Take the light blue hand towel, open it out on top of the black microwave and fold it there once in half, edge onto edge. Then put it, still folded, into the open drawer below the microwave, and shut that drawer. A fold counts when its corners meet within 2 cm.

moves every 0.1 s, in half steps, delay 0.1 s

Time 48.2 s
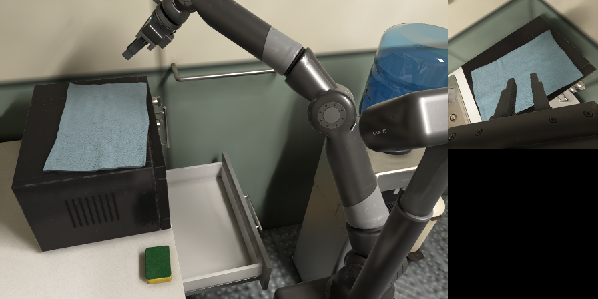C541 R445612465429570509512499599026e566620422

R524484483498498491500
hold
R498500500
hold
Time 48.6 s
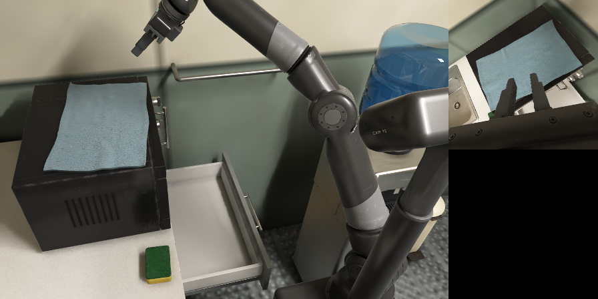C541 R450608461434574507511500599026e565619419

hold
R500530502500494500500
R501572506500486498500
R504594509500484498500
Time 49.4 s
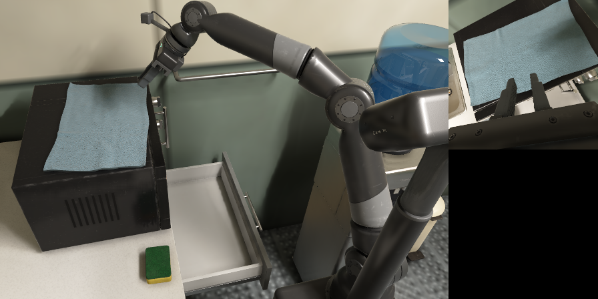C541 R451635463435576496494500600026e576617422

R495598505500486498500e509510525
R485590501500490498500
R476578499
R476556497
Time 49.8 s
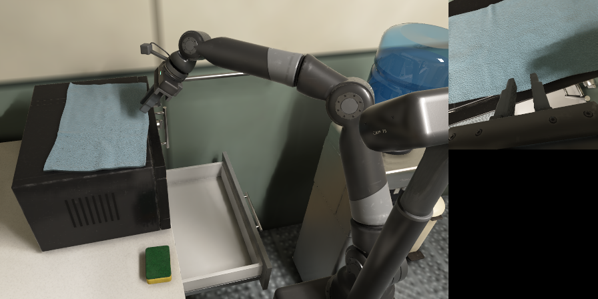C541 R448655464436577491485500599026e578618427

R484536497
R492516498
hold
hold
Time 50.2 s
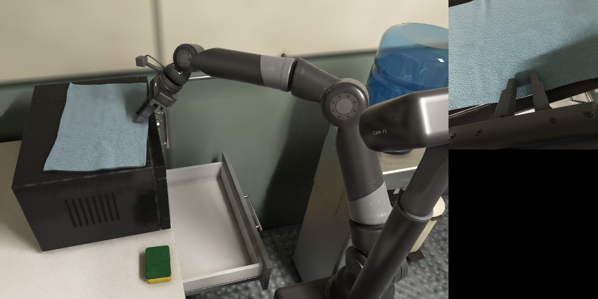C541 R445661463436576491485500599026e575620429

R500502500500500500497
hold
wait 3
R500502500500500498497
hold
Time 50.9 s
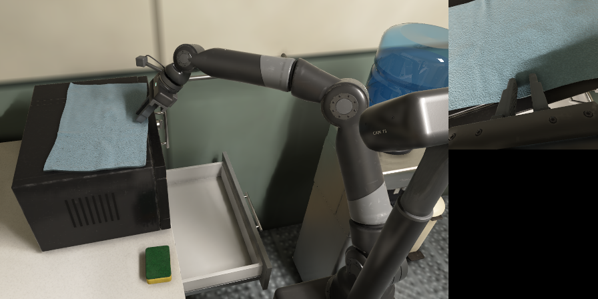C541 R445661463436576491485500599020e575620429

R500502500500500500497
hold
R502502502500500500497
hold
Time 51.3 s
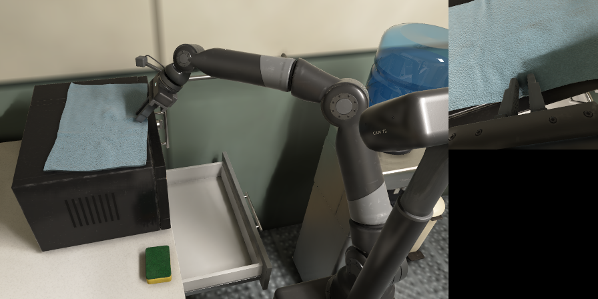C541 R445661463436576491485500599014e575620429

R500502500500502500497
R500502500
R500502500500500498497
hold
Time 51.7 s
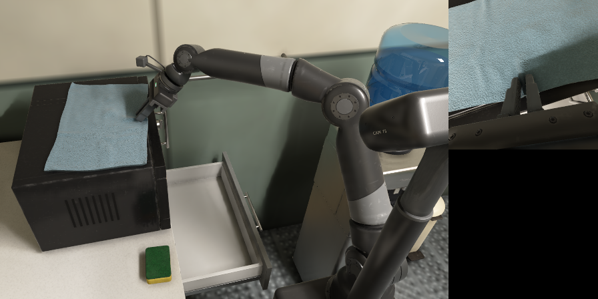C541 R445661463436576491486500599008e576620428

R500502502500500500497
hold
hold
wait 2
R490468500
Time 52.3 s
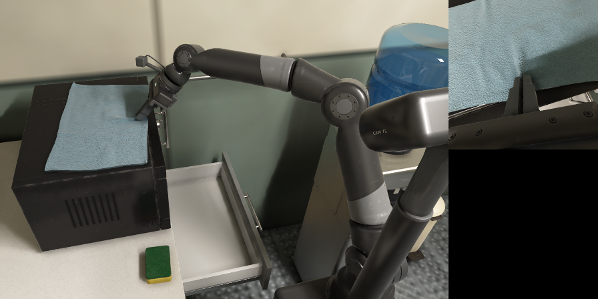C541 R445661463436576491486500599004e575620429

R478436497
R462426494
R448434495
R436448494
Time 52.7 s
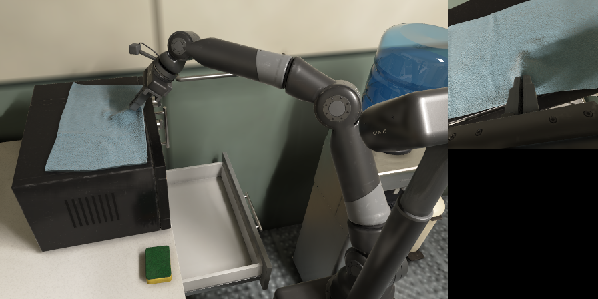C541 R442653463436576491486500599004e570622428

R426462490
R420482490499500504500
R418496490498500508500
R422512491500500510500
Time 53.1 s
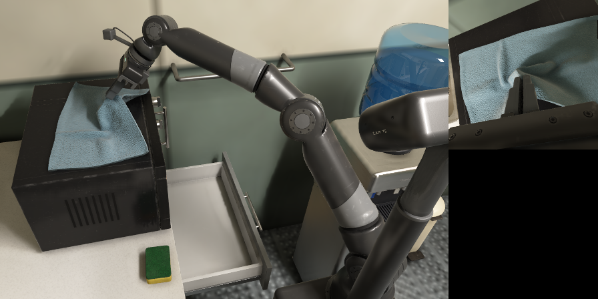C541 R426642461436576491486500599004e550633429

R430524491499500512500
R444530494498500510507
R456534496498500508500
R458534495500500508500
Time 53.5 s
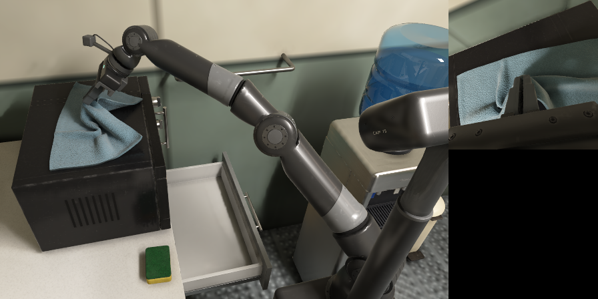C541 R411647459431571490485500599004e537644428

R460528495500500508500
R474516496499500506500
R490506500
hold
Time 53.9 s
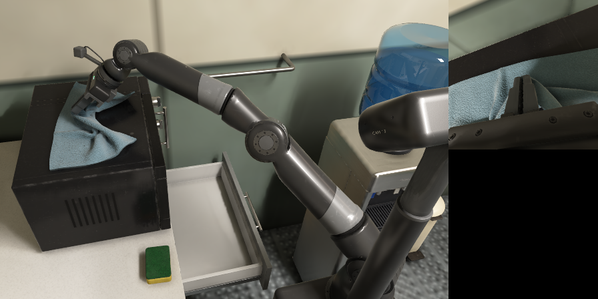C541 R403653458427568489485500599004e533648428

R500500498
hold
hold
hold
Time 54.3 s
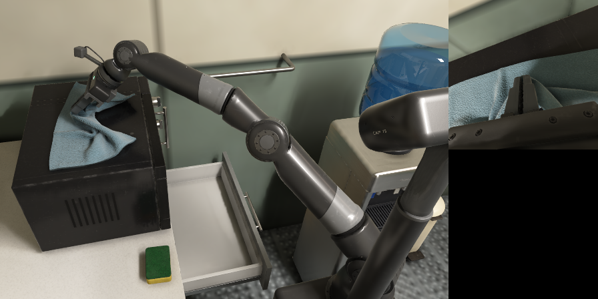C541 R403653458427567489486500599004e534648428

hold
hold
hold
R500500500500500500522
hold
hold
R500498500
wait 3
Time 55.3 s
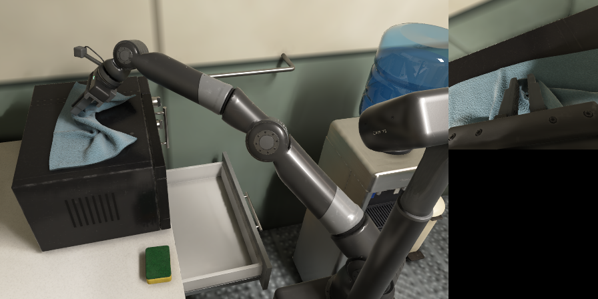C541 R403653458427567489485500599021e533648428

hold
hold
hold
R504494501
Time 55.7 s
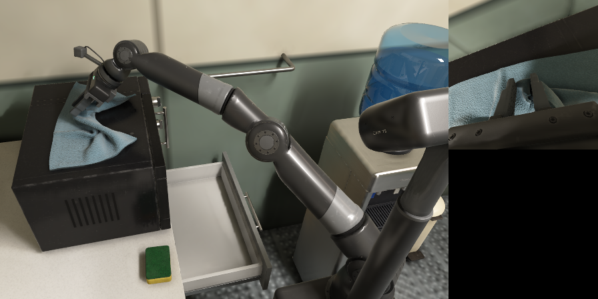C541 R403653458427567489485500599026e533648428

R508486502
R520472502
R532454505
R551442511500504498500
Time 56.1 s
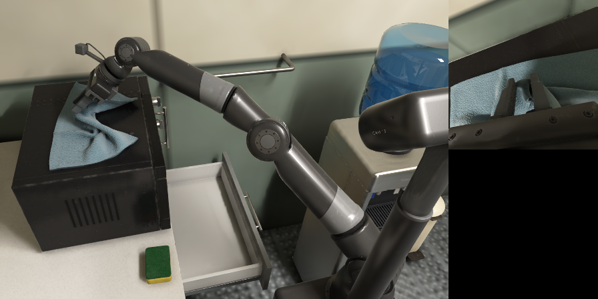C541 R405650458427567489485500599026e535647428

R568444517501510496500e566444508
R583444523499512496500
R587446523499512494500
R589444524501512494500
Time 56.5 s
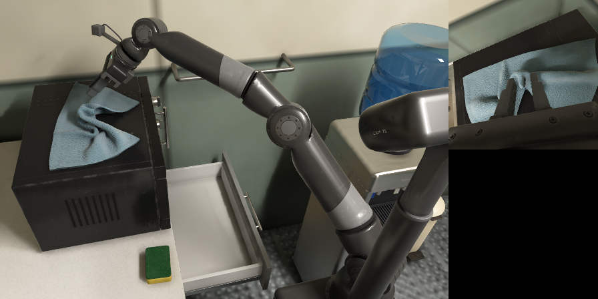C541 R419638462428569493491500600026e547636429

R589444522501514494500
R589446524499514494500
R589446524499512494500
R589446526499512494500
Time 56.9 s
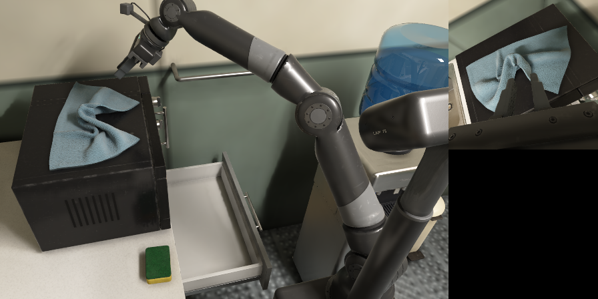C541 R436627466430571500500500600026e562624426

R589444522499514496500
R568458517499510496500
R533478507
R505498503
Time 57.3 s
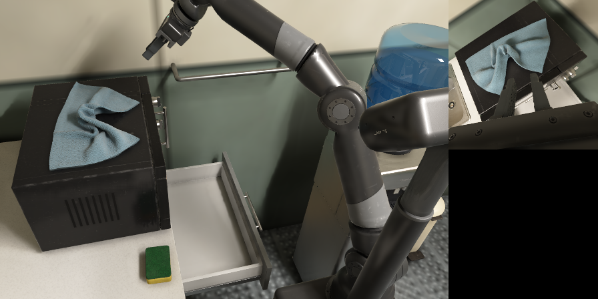C541 R456615471433574507510500599026e572618422

hold
hold
R483536511
R467572521500498498500
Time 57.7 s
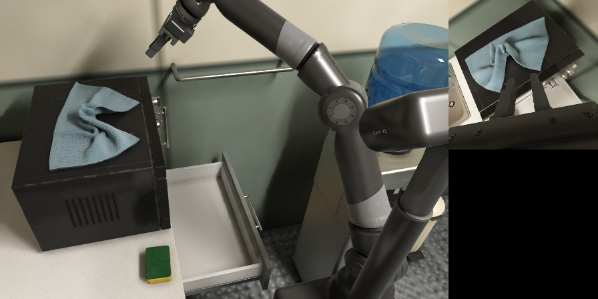C541 R456615472433574507510500599026e572618422

R459588528
R459584526500498498500e485520530
R461584526500498498500
R461586526500496498500
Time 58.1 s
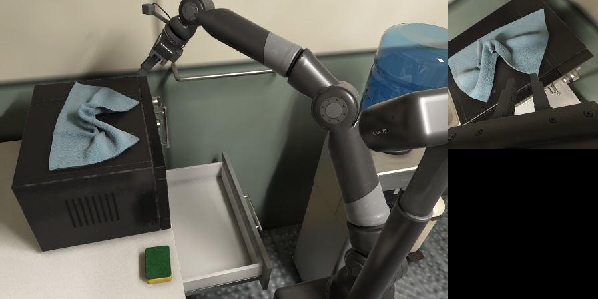C541 R448634478435576505509500600026e570621427

R461584520500496498500
R461586520
R464576513500500498500
R468568505
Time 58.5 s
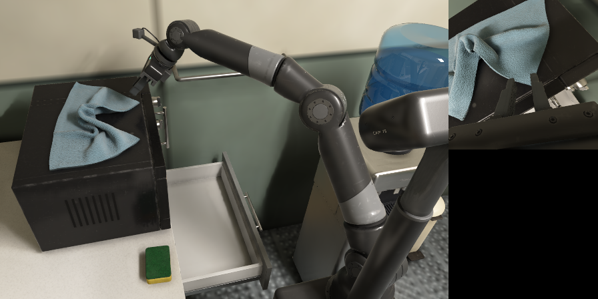C541 R439652482436577504507500600026e565627433

R477548501
R487526501
R494512499
R498504500
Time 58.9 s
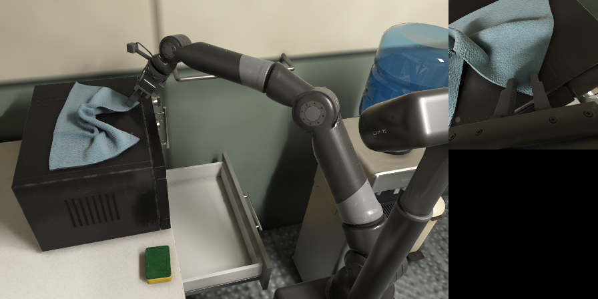C541 R435661483436577504507500600026e561630434

hold
hold
R500502500500500500497
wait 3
R500502500500500500497
hold
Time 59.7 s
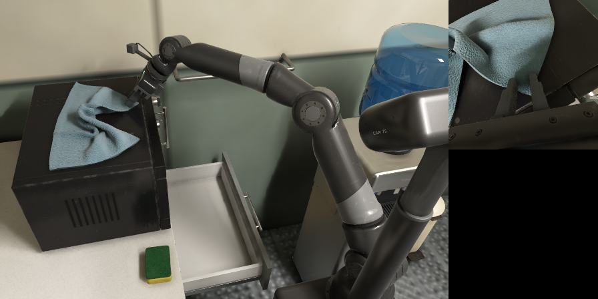C541 R435661483436577504507500600023e561630434

R500502500500500500497
hold
R500502500500500500497
hold
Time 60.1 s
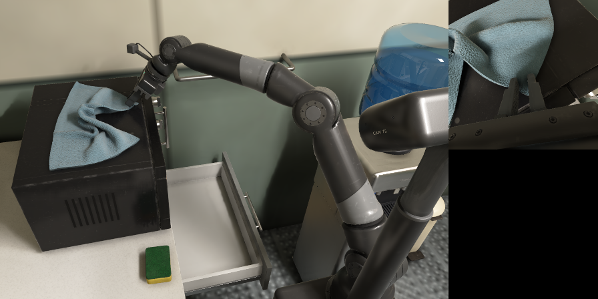C541 R435661483436576505507500600017e562629434

R500502500500500498497
hold
R500502500498500500497
hold
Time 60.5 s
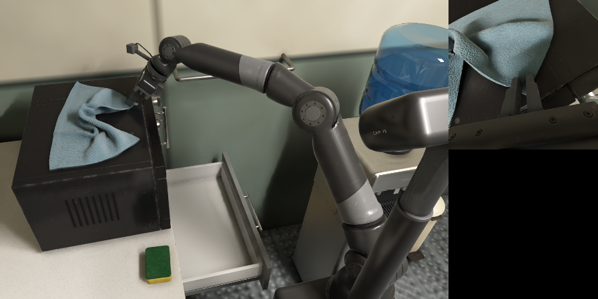C541 R435661482436577505507499600012e561629434

R502502500500500500497
hold
hold
hold
